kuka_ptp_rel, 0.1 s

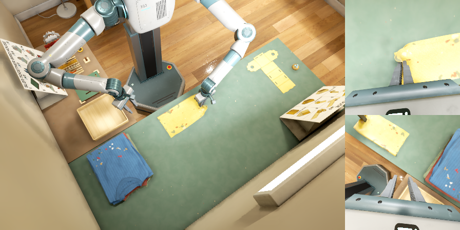R joints 77 74 -92 130 76 -68 28, 462 -334 181, 14 18 -97, 51 -86 -9, 39. L joints 75 24 -108 92 -106 64 -101, 582 90 13, 1 -5 -100, 10 -99 5, 6. Torso joints 814. Base. Camera 1029 -387 1452, -31 18 -94, 48 88 1

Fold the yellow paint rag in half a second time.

L: PTP_REL {A1 -0.05, A2 -0.15, A3 0.01, A4 -0.15, A5 0.00, A6 0.00, A7 0.01}
L: GRIP(5.2)
